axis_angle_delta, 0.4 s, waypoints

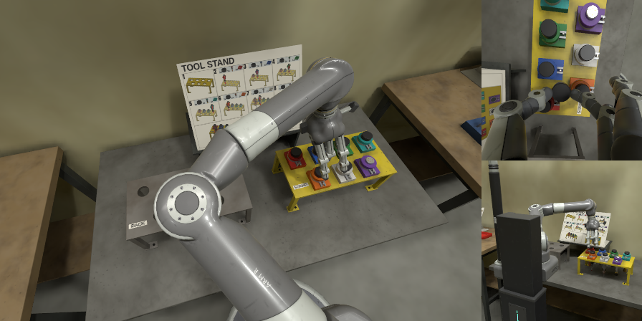R 568 -210 249, -2 -23 -97, -100 -2 2, 32, tips 0 -29 175, 30 95 176, 0 26 177, -30 96 176. Base. Camera 222 151 839, 52 -14 -84, -27 -96 0

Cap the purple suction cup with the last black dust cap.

position: -4.9 -14.7 0.0; rotation: -0.95 -0.24 -0.18 0.4; gripper: 1.7; thumb: 0.0 0.7 -0.2; index: 0.0 0.0 -0.1; middle: 0.0 -1.0 -0.3; ring: 0.0 0.1 0.0
base: 0.0 0.0 0.0
